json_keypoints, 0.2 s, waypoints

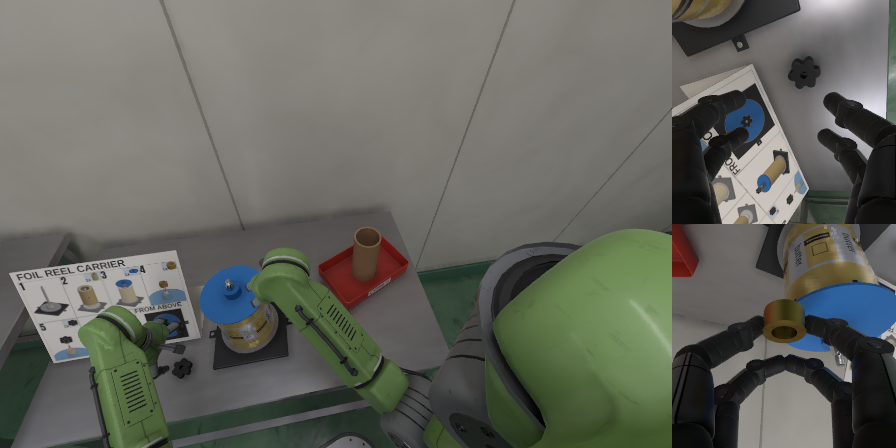R 500 -69 297, 53 8 -85, -15 99 0, 27, tips 19 -21 146, 18 22 146, -18 6 141, -18 -5 141. L 537 218 158, 24 0 -97, -76 62 -19, 65, tips 19 41 147, 18 -40 147, -18 -41 146, -18 41 147. Base. Camera 101 -38 927, 58 -32 -74, -48 -88 0
{"right": {"points": [436.8, -78.7, 398.5, 503.4, -92.6, 296.9, 496.4, -46.0, 296.9], "thumb": [18.8, -20.8, 146.1], "index": [18.4, 22.3, 145.9], "middle": [-18.4, 5.9, 141.2], "ring": [-18.4, -4.9, 140.8]}, "left": {"points": [508.1, 217.8, 274.8, 504.6, 244.4, 150.3, 569.2, 191.2, 166.3], "thumb": [18.6, 40.9, 146.8], "index": [18.4, -40.4, 146.6], "middle": [-18.4, -41.0, 146.4], "ring": [-18.4, 40.5, 146.6]}, "base": [0.0, 0.0, 0.000]}

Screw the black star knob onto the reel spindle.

{"right": {"points": [474.1, -40.2, 422.7, 539.7, -43.2, 321.0, 533.3, -11.9, 321.0], "thumb": [18.5, 1.8, 136.5], "index": [18.4, -9.7, 131.9], "middle": [-18.4, -7.2, 134.0], "ring": [-18.4, 7.3, 134.5]}, "left": {"points": [516.2, 226.0, 217.4, 498.8, 246.3, 92.8, 574.6, 208.8, 105.5], "thumb": [18.6, 40.5, 146.8], "index": [18.4, -40.7, 146.6], "middle": [-18.4, -41.3, 146.4], "ring": [-18.4, 40.9, 146.6]}}
